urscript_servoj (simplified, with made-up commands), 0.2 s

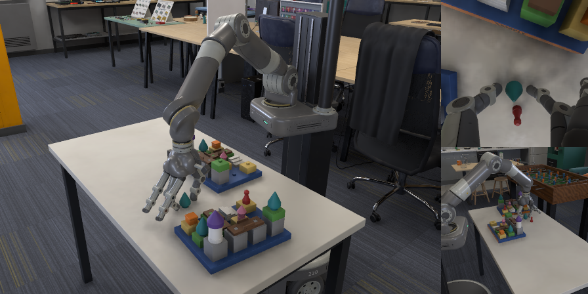R joints -26 49 17 77 -33 66 1, 591 388 26, 0 0 -100, 89 45 0, 49, tips 0 -37 176, 30 125 157, 0 35 178, -30 125 157. Torso joints 630. Base. Camera 854 1399 684, -32 -85 -42, -94 35 0
servoj([-0.4516, 0.8533, 0.2884, 1.3492, -0.5772, 1.1462, 0.0117])
rq_move(173)
set_thumb([0.000, -0.037, 0.176])
set_index([0.030, 0.125, 0.157])
set_middle([0.000, 0.035, 0.178])
set_ring([-0.030, 0.125, 0.157])
set_torso([0.630])
set_base([0.000, 0.000, 0.0000])

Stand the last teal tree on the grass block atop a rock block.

servoj([-0.4518, 0.8543, 0.2882, 1.3476, -0.5775, 1.1469, 0.0113])
rq_move(186)
set_thumb([0.000, -0.033, 0.176])
set_index([0.030, 0.124, 0.157])
set_middle([0.000, 0.030, 0.178])
set_base([0.000, 0.000, -0.0001])
